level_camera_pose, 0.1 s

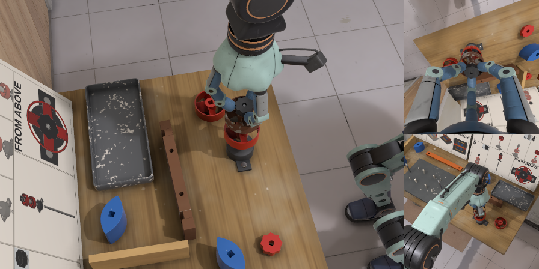R 56 681 457, 0 100 0, -59 0 -81, 25, tips 0 -20 146, 18 11 146, -17 10 146. Base. Camera 1684, -1 86 51, 100 1 0
R514670364500600500441500419025t500500500i500500500m500500500 B500500500

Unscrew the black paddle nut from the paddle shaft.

R514670364500600500445500416010t500504499i496495497m507498497
